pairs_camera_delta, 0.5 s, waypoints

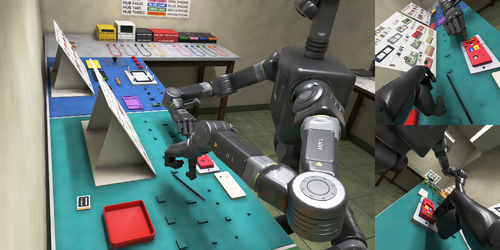R 15 65 1147, 14 98 -12, 37 -16 -91, 0, tips 21 44 80, 18 48 125, 6 44 75, -10 40 66, -23 38 60. L -19 145 943, -12 87 47, 67 42 -61, 25, tips 17 -19 107, 16 -74 107, 7 -43 74, -10 -40 66, -21 -39 59. Base. Camera 634, 12 -88 -47

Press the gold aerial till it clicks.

R: position x=+0 y=+4 z=+3 rotation rx=+0.1 ry=+0.0 rz=-0.1 thumb thumb_x=+0 thumb_y=+1 thumb_z=+0 index index_x=+0 index_y=+1 index_z=+0 middle middle_x=+0 middle_y=+0 middle_z=+0 ring ring_x=+0 ring_y=+0 ring_z=+0 little little_x=+0 little_y=+0 little_z=+0 | L: position x=+0 y=+0 z=+0 thumb thumb_x=+0 thumb_y=+0 thumb_z=+0 index index_x=-1 index_y=+0 index_z=+0 middle middle_x=+0 middle_y=+0 middle_z=+0 ring ring_x=+0 ring_y=+0 ring_z=+0 little little_x=+0 little_y=+0 little_z=+0 | base forward=+0 left=+0 turn_left=+0.0
